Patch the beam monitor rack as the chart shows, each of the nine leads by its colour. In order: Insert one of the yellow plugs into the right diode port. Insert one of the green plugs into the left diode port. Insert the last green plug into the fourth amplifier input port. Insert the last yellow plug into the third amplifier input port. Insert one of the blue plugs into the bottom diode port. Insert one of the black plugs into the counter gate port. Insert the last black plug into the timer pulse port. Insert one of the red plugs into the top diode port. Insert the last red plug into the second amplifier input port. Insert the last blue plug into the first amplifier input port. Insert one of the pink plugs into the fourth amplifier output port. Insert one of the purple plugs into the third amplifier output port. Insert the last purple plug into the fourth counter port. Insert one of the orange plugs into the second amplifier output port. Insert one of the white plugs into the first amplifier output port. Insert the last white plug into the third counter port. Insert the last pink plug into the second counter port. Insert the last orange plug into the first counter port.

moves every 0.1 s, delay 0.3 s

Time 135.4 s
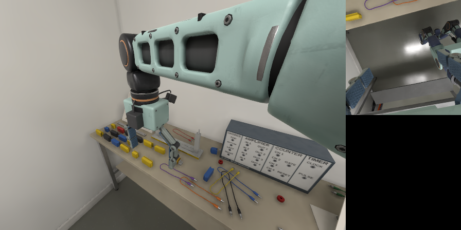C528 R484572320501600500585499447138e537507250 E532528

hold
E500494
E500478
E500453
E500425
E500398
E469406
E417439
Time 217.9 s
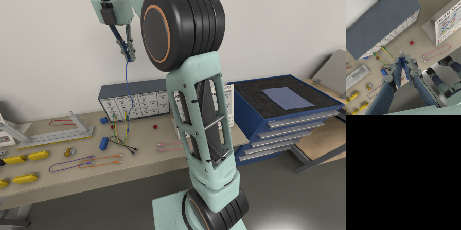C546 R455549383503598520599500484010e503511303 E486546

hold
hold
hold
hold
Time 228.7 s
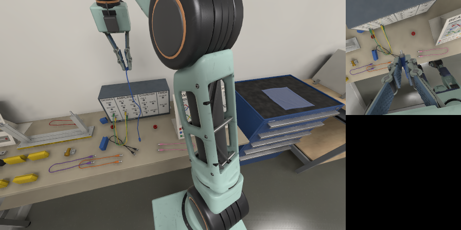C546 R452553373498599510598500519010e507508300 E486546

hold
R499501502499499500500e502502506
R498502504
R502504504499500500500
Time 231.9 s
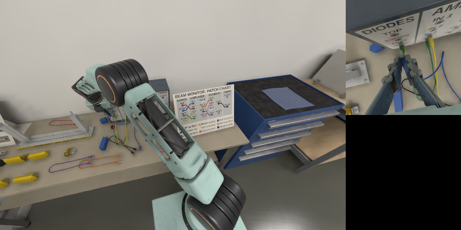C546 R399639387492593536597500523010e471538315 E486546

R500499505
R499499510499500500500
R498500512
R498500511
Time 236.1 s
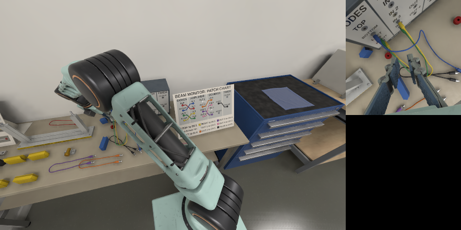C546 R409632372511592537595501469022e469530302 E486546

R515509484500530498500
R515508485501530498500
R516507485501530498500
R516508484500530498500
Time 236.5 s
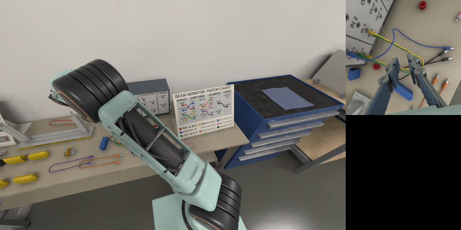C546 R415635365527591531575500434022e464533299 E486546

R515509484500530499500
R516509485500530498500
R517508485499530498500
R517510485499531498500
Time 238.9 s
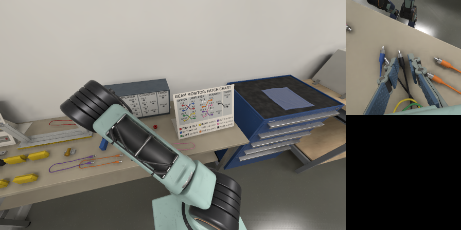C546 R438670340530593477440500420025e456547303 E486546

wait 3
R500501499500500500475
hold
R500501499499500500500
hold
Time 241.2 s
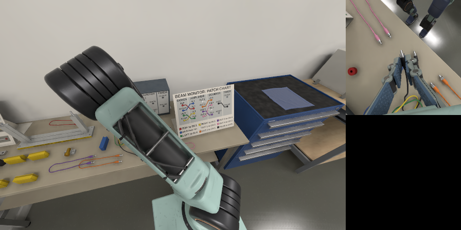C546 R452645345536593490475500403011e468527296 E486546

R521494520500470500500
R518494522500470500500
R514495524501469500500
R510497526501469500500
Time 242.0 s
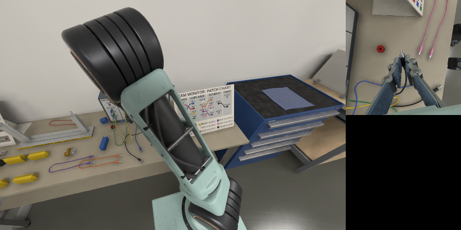C546 R467640366527593524567499426011e484515295 E486546

R503495527502470500500
R503496527501470500500
R503496529501470501500
R503496531501470501500
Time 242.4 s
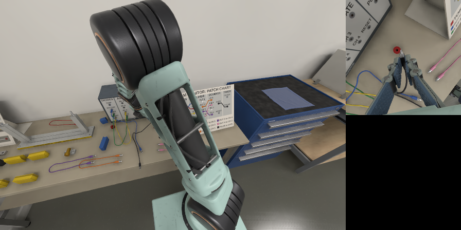C546 R468638377516593533591499458011e489514297 E486546

R501498535500471500500
R499502538500475500500
R498505535500483501500
R497506526501492501500
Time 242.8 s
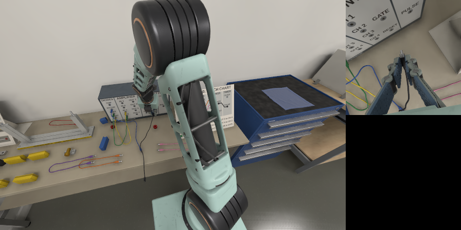C546 R469637390500593537600500502011e499513304 E486546

R497503514
hold
hold
hold
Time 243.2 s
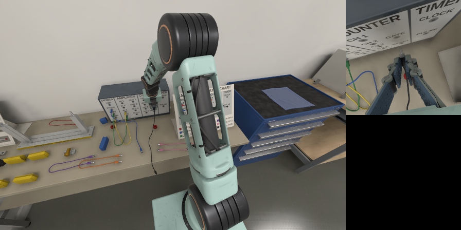C546 R467639403491593536597501523011e506518317 E486546

R499500505499500500500
R498499511
R497499513499500499500
R497500512
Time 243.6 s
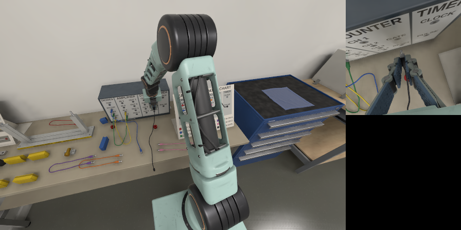C546 R467639403491593536597500523011e506518317 E486546

R497500510
R498499509
R498499509
R499499511
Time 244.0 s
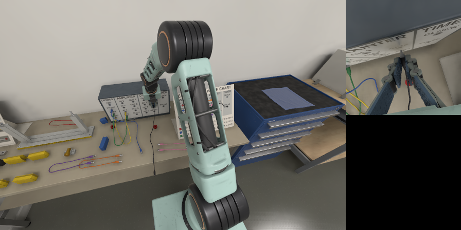C546 R466639409492593535597500523011e505521321 E486546

R498501512
R498502512
R498499512
R499496509
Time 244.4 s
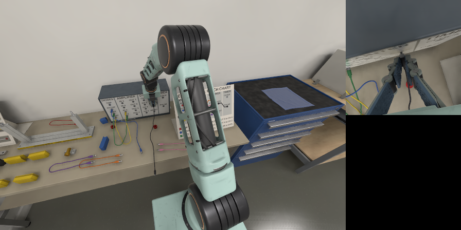C546 R465639412492594534597500523010e505523324 E486546

R499497510
R499499510
R499499507
R500499504
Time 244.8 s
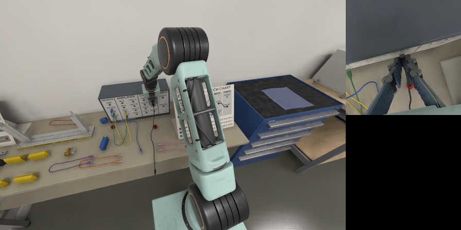C546 R465639412493594533597500523010e505524325 E486546

R501499501
R501499498
R502499498
hold
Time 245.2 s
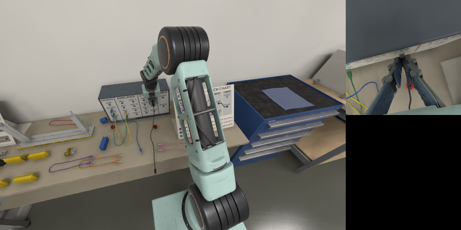C546 R465639412492594534597500523010e505524324 E486546

R501499498
hold
R501499498499501500514
hold
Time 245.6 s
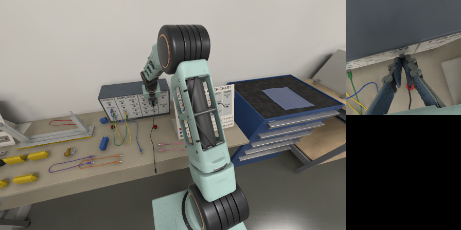C546 R465639412492593535597500523010e505523323 E486546

R501499498500500500500
hold
R500501500
hold
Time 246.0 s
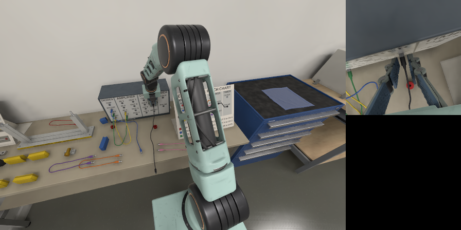C546 R465639411492593535598500522025e505523323 E486546

hold
hold
hold
R501493496500500500497
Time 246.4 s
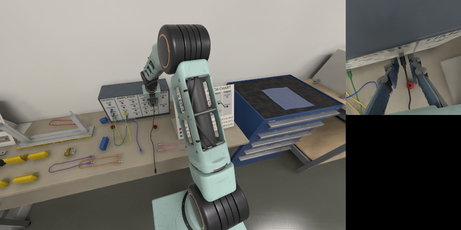C546 R465639411492593535597500522025e505523323 E486546

R502485490500499500500
R505480477500497500500
R507483466500494500500
R508489461499484499500
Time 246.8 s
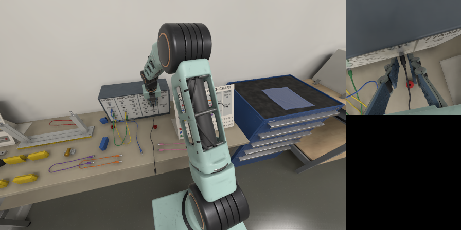C546 R466636409492593535597500523022e506520320 E486546

R507497462498474499500
R505504468498469499500e535493496
R503507473498469499500e534499503
R503507475498468498500
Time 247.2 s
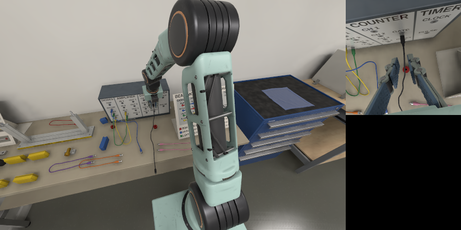C546 R469631394485594532590500544022e516512311 E486546

R503507476498468498500
R502507476498469499500
R501507476498469499500
R502508477498468498500
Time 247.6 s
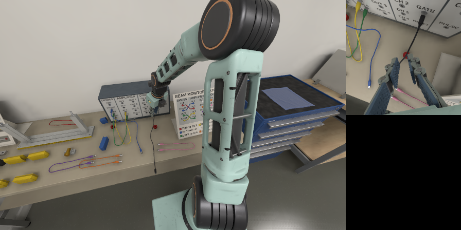C546 R470633382475595520559499580022e528512312 E486546

R502508479499469498500
R501508479499469498500
R500508478499469498500
R500508478500469498500
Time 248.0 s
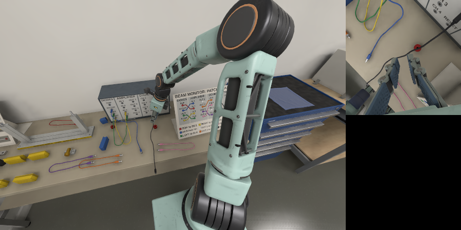C546 R471636372471596505516500599022e537515316 E486546

R501508478500469498500
R500508477500469498500
R500508478500469498500
R500508477501470499500
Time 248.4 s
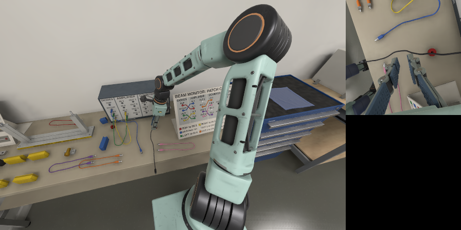C546 R472639364474596494476500597022e541518319 E486546

R500508477501470499500
R500508476501469498500
R499509477501469498500
R499509477501469499500
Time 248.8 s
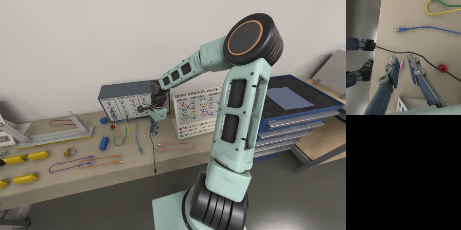C546 R472643353482597483430499572022e542522324 E486546

R500509477501469499500
R500510477502470499500e496507509
R500512478502471500500e495508509
R500515484501479500500
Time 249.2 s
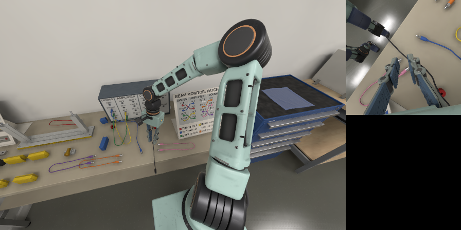C546 R471647343493598479405500532022e540525327 E486546

R500518490500487500500
R500512496500494500500
hold
hold
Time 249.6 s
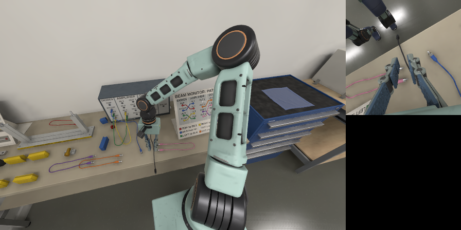C546 R471652336500598480400500501022e538527330 E486546

hold
R499510497500495500500
R498521493500491500500
R498531493500491500500
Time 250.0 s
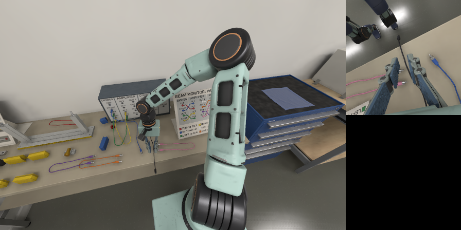C546 R472654335500598480400500498022e537529332 E486546

R499535495500493500500
R499529497
R500517499501499500500
R500506499
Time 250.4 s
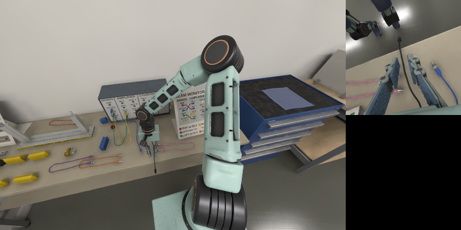C546 R471667332503598480401500486022e532536338 E486546

hold
hold
R501502499499500500490
R501502499499500500490
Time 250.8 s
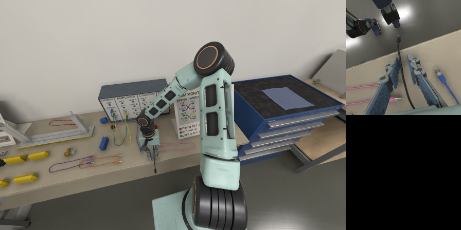C546 R471671332503598481401500485022e530538340 E486546

R501502499500500500490
R499502500500500500486
hold
hold
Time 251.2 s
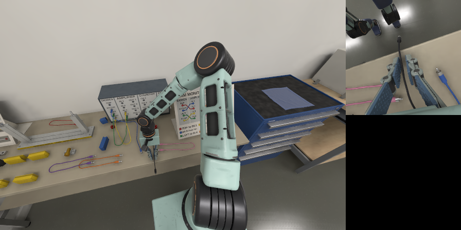C546 R471671332503598481401500485011e530538340 E486546

hold
hold
hold
hold
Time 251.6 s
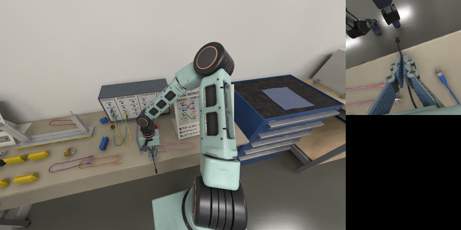C546 R471671332503598480401500485002e530538340 E486546

hold
hold
hold
hold
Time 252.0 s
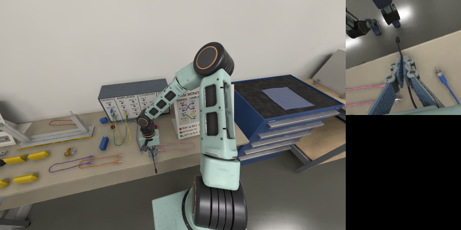C546 R471671332503598480401500485002e530538340 E486546

hold
hold
hold
hold
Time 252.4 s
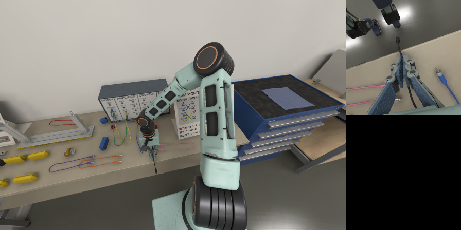C546 R471671332503598480401500485002e530538340 E486546

hold
hold
R500492500
R500482500
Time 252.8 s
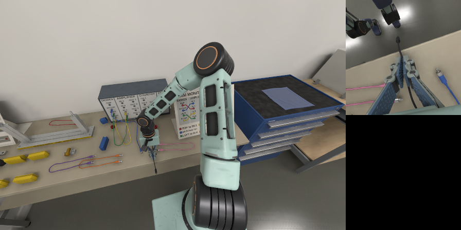C546 R471671332503598480401500485002e530538340 E486546

R500468500
R499460501499502500500
R494463507497510500500
R488475514495520500500
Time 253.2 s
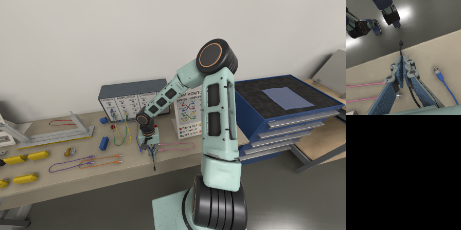C546 R471664332503598481401500485002e532533337 E486546

R484487519493527500500
R483497520492530501500
R482503521493531502500
R483505521494530503500
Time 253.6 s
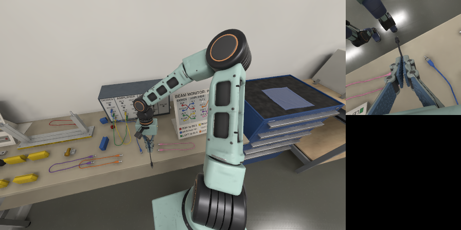C546 R467652336499597476400500505002e536530333 E486546

R483505520495531504500
R483504520495531505500
R485506520495531505500
R487511520496529506500
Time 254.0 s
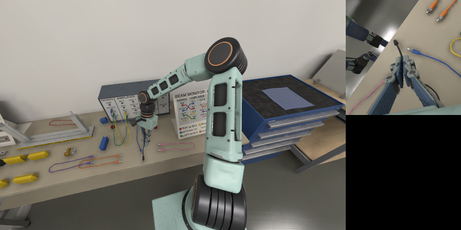C546 R460653345484594469413501549002e537535337 E486546

R493520521497527506500
R500527519498523505500
R507528514499514503500
R510524508500505501500
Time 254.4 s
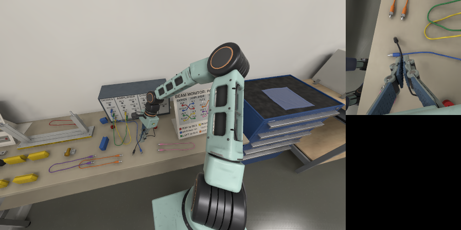C546 R453657353464590474443500582002e540538339 E486546

R507514504
R503505501
hold
hold
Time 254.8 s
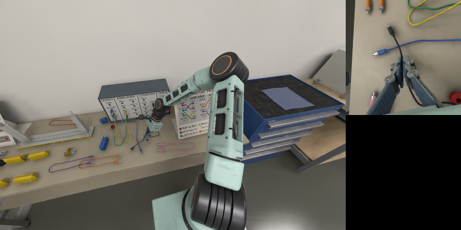C546 R456669359456587480458500591002e544546343 E486546

hold
R500500500500500500522
hold
hold
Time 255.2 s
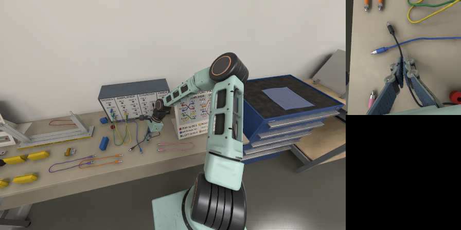C546 R456669359457588480458500591002e544546343 E486546

hold
hold
hold
hold
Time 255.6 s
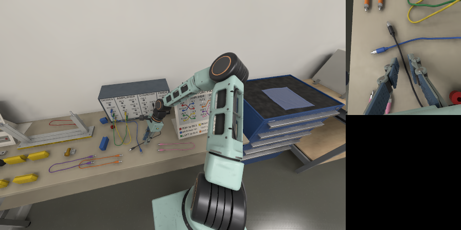C546 R456669359456588480458500591024e544546343 E486546

hold
R500491500500500500504
R499480500
R498465499
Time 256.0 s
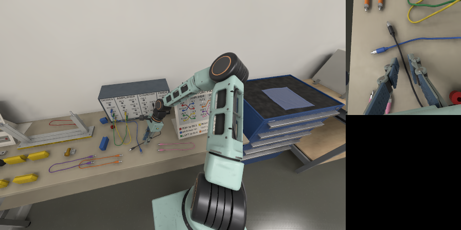C546 R456669359456588480458500591024e544546343 E486546

R493457497500498499500
R476463489502491495500
R459476482504486492500
R463497484504488493500
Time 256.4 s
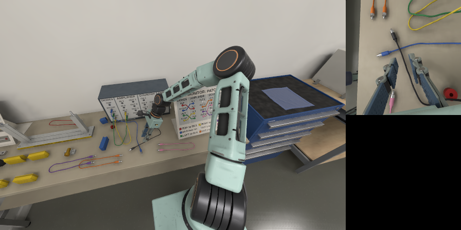C546 R455655358457588480457500590028e544537338 E486546

R481512491502494496500
R495512498
hold
R500500500
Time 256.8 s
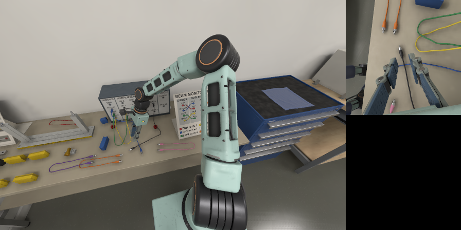C546 R442652352469593479444500583028e528534337 E486546

hold
R500502499
R496510494
R492521489
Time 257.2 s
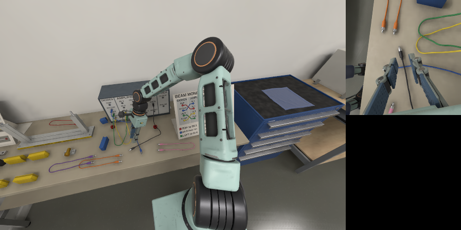C546 R442653352469593479443500583028e528534338 E486546

R490533488
R492539490
R495531494
R498519497
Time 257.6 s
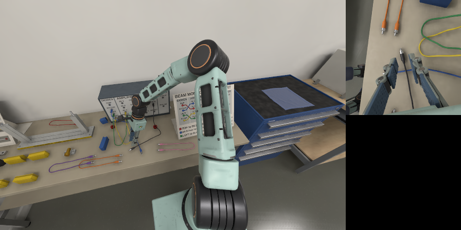C546 R439659349469593478443500582028e525536339 E486546

R500507500
R500503500
hold
hold
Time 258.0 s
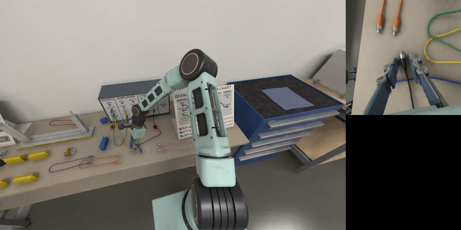C546 R437671347469593478443500582028e519543343 E486546

R500502500
R500501500501500500490
R500501500501500500472
hold
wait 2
